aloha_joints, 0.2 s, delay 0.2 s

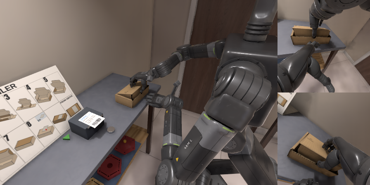R joints 70 30 -89 117 15 -89 90, 484 -60 879, 27 -1 -96, 96 -3 27, 54, tips 15 13 124, 21 81 126, 4 83 125, -12 78 122, -28 80 109. L joints 18 26 -61 126 2 -56 90, 317 -79 831, -2 -74 -67, -100 2 0, 96, tips 15 36 106, 21 -129 107, 4 -130 108, -13 -131 104, -30 -124 85. Torso joints 283. Base. Camera 97 631 1364, 40 -74 -55, -88 -48 1
[0.307, 0.453, -1.072, 2.205, 0.027, -0.977, 1.576, 1.00, 0.015, 0.036, 0.106, 0.021, -0.129, 0.107, 0.004, -0.130, 0.108, -0.013, -0.131, 0.104, -0.030, -0.124, 0.085, 1.220, 0.525, -1.554, 2.037, 0.261, -1.546, 1.562, 0.56, 0.015, 0.013, 0.124, 0.021, 0.081, 0.126, 0.004, 0.083, 0.125, -0.012, 0.078, 0.122, -0.028, 0.080, 0.109, 0.283, 0.000, 0.000, 0.000]

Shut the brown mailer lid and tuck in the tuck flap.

[0.307, 0.453, -1.072, 2.205, 0.028, -0.977, 1.576, 1.00, 0.015, 0.036, 0.106, 0.021, -0.129, 0.107, 0.004, -0.130, 0.108, -0.012, -0.131, 0.104, -0.031, -0.125, 0.084, 1.203, 0.528, -1.571, 2.041, 0.210, -1.542, 1.582, 0.41, 0.016, 0.019, 0.125, 0.021, 0.079, 0.126, 0.004, 0.081, 0.125, -0.013, 0.078, 0.122, -0.028, 0.080, 0.110, 0.283, 0.000, 0.000, 0.000]
